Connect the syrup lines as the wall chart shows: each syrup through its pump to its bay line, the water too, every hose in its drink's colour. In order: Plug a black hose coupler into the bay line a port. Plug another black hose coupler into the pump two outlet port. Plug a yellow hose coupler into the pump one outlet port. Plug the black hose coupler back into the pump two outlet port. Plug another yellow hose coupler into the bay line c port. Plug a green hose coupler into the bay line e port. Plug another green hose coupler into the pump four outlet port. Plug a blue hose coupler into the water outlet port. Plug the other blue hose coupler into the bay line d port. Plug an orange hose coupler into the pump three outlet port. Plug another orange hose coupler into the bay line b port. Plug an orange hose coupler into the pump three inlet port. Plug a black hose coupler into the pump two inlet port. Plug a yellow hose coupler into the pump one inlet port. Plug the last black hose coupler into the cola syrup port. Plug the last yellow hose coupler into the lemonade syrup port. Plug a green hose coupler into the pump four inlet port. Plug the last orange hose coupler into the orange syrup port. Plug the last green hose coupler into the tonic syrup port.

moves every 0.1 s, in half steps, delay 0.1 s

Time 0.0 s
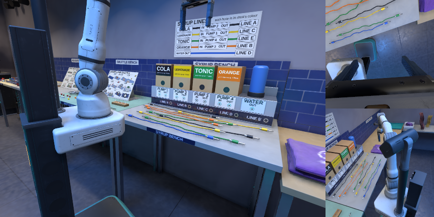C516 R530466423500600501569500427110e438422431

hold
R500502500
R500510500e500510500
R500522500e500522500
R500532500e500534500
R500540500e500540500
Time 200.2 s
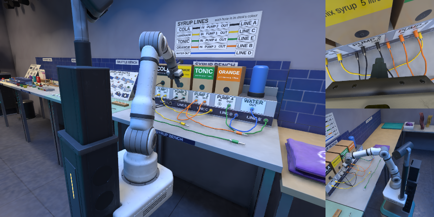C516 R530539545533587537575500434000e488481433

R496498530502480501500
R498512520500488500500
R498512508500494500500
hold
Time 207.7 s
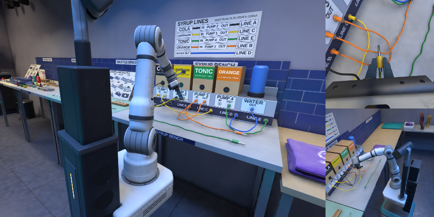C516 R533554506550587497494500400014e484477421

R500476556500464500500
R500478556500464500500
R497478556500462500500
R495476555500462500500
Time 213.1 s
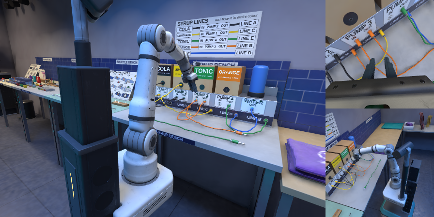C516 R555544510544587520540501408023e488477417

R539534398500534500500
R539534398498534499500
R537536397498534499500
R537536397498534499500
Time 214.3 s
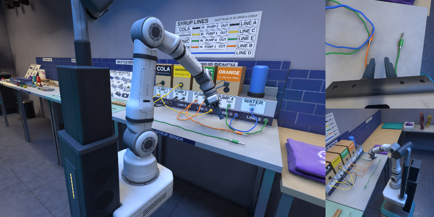C516 R581568441545587482464500407023e486475404

R534534402498532499500
R533530413498528499500
R524528435498522499500
R515530462498514499500
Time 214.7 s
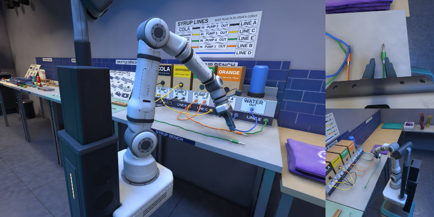C516 R587574424541587474447500415023e489475404

R506524485
hold
hold
hold
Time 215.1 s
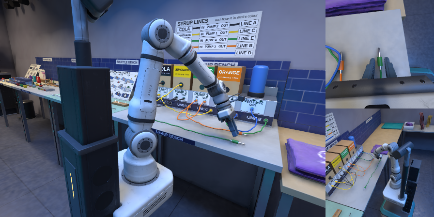C516 R588578421541587471443499418023e493476405

hold
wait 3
R502510501
R503522499
R503530499502502501500
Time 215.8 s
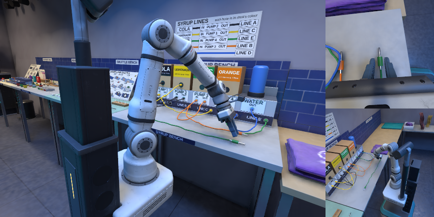C516 R588579421541587471443499418023e494476406

R501534498
R501532498
R501524498
R500512500
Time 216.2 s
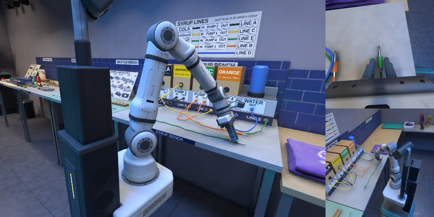C516 R588587421540587472443500418023e499477408

hold
hold
R500500500501500498477
hold
R500498500500500500500
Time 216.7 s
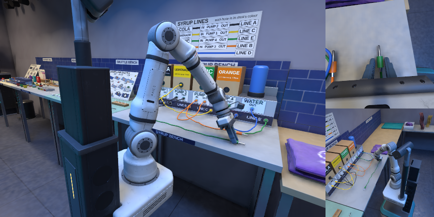C516 R588587421541587472443500418020e499477408

hold
hold
hold
R501484498
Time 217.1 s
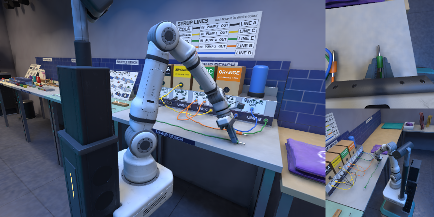C516 R588587421540587472443500418014e499477408

R501464498
R499440502
R499426506500496500500
R503426527500484500500
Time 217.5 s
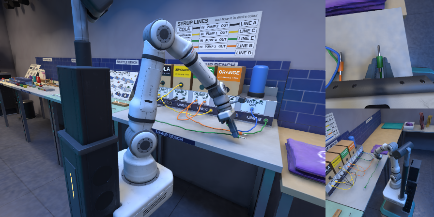C516 R589576422541587473444500417014e492476405

R506436550500474500500
R508456565500468500500
R508476570500464500500
R508486570500462500500
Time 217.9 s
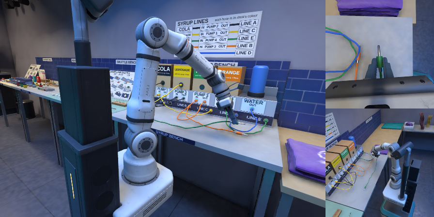C516 R590566434546587482463500407014e489475404

R507488571500462500500
R505488570500464500500
R507488571500464500500
R507486571502462501500
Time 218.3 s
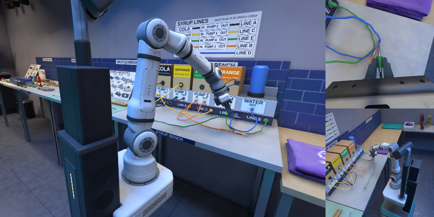C516 R591563447549587493486500401014e489476405

R505486570502462501500
R503486569501462498500
R505486570501464498500
R505486570502464501500
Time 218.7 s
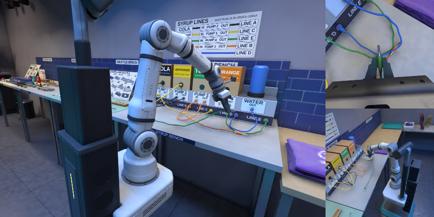C516 R592560464549587509518500402014e492476408

R504488572502462501500
R502490571500462500500
R503488569500464500500
R503490569500464500500
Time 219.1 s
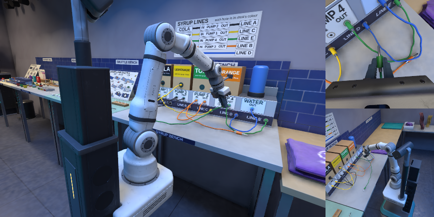C516 R593558480544587522544500410014e497477413

R503494569500462500500
R501498570502462501500
R501498570502462501500
R502498568501464498500
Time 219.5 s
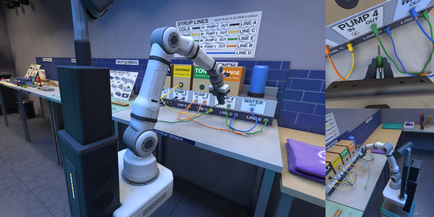C516 R593557495536587533567501425014e503480418

R503502567501464498500
R501514558500468500500
R500528547502476501500
R500534528502486501500
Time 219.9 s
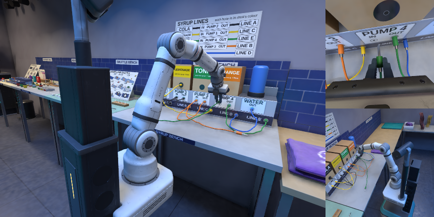C516 R594560507528587541582500442014e509483424

R501532510500494500500
R500518500
hold
hold
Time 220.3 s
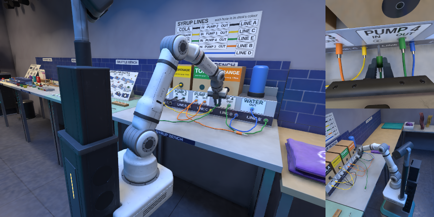C516 R594564508527587542583500445014e511484426

hold
hold
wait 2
R503502511
R508504521
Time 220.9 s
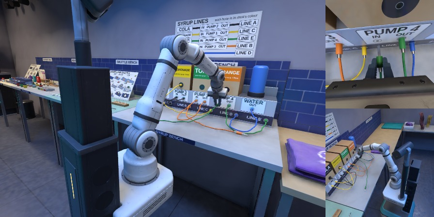C516 R594564509527587542583501444014e511484426

R514504524
R515500522
R516498523
R519500527500498500500
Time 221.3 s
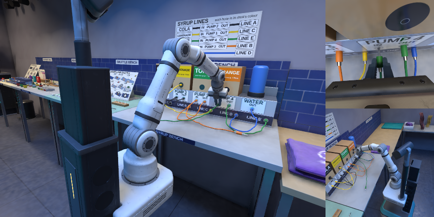C516 R597565514527587541583500444014e515487430

R519500527
R517500526
R515500522
R506500513
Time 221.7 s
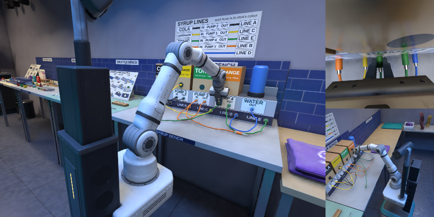C516 R599565518526588540584501445014e518489434

R501498503
R496498495
hold
hold
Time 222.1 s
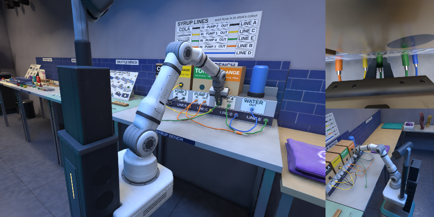C516 R599565518527587541583500445014e517489433

hold
R496498495500500500514
R496498495500500500509
hold
hold
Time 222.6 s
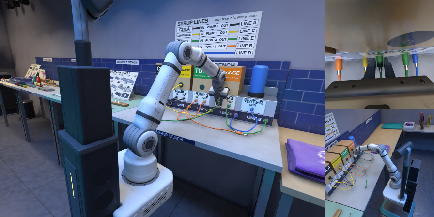C516 R599565517527587542583500445024e517488432

R499492497
R499476497499502502500
R503464488500508500500
R505466473500518500500
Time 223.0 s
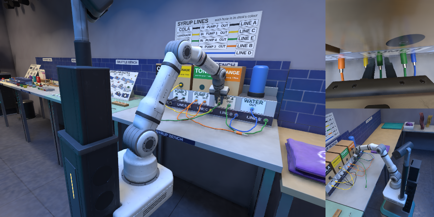C516 R599560516528587541582501443023e515487431

R506474457500528500500
R507486448500534500500
R506496446500536500500
R507500444500536500500
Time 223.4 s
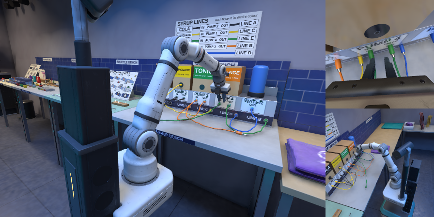C516 R600557506536587534567501426023e511484426

R507498444500536500500
R507500444500536500500
R506498443498538499500
R506498443498538499500
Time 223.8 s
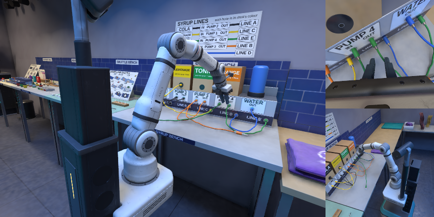C516 R602557494544587523544501410023e507482422

R506500443500536500500
R506502443500536500500
R506504443500536500500
R505506445500536500500
